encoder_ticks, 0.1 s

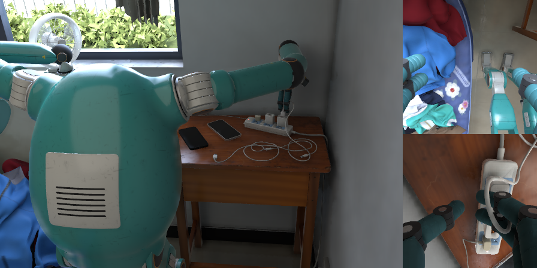R joints 79 74 -57 59 89 -85 -160, 571 -503 835, 0 0 -100, -96 29 0, 12, tips 0 -15 145, 12 15 147, -12 14 146. L joints 96 93 -76 134 -85 78 -26, 369 275 892, 0 0 -100, 1 -100 0, 95, tips 0 57 146, 12 -56 146, -12 -56 146. Torso joints 421. Base. Camera -945 -410 1585, 86 14 -50, 13 -99 -5
2945,2886,1399,2717,3058,1078,224,12,0,-15,145,12,15,147,-12,14,146,3143,3106,1181,3571,1076,2934,1748,95,0,57,146,12,-56,146,-12,-56,146,421,0,0,2048

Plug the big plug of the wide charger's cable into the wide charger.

2947,2884,1399,2720,3056,1078,231,12,0,-15,145,12,14,147,-12,13,147,3143,3106,1181,3571,1076,2934,1748,96,0,56,146,12,-56,146,-12,-56,146,421,0,0,2048
